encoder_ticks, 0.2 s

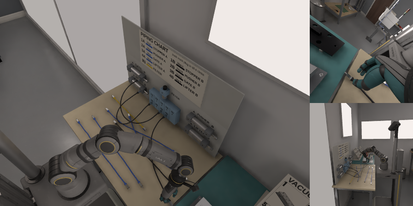R joints 23 48 -27 75 1 81 147, 360 -337 63, 16 -12 -98, -97 18 -18, 20, tips 13 23 104, 18 55 105, 4 56 105. Torso joints 568. Base. Camera 106 -515 1058, 43 49 -75, 76 -65 1
2315,2593,1745,2900,2059,2968,3715,20,13,23,104,18,55,105,4,56,105,568,0,0,2048

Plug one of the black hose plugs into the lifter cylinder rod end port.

2324,2613,1745,2894,2063,2953,3714,20,13,23,104,17,56,105,4,56,105,568,0,0,2048
